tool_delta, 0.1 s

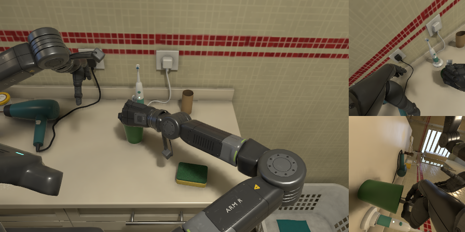R -120 640 667, -24 43 87, -97 -10 -21, 0, tips 17 35 107, 19 54 108, 6 45 65, -10 43 57, -22 41 52. L -253 520 636, 0 100 0, 2 0 -100, 96, tips 15 12 123, 21 -106 124, 4 -106 125, -13 -107 122, -28 -104 102. Camera 759, 3 70 71, 100 -4 0

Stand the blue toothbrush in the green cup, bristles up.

R500500500500500500502t500498500i500501500m500500500r500500500l500500500 L500500500500500500500
